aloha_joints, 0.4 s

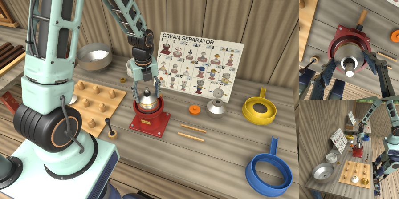R joints 8 28 -1 125 1 27 -48, 417 -61 176, 0 0 -100, 63 -78 0, 79. Torso joints 408. Base. Camera -133 -340 815, 61 30 -73, 37 -92 -7
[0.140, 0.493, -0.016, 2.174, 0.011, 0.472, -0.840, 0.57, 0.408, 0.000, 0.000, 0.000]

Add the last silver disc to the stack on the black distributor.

[0.140, 0.494, -0.016, 2.175, 0.011, 0.469, -0.840, 0.67, 0.408, 0.000, 0.000, 0.000]
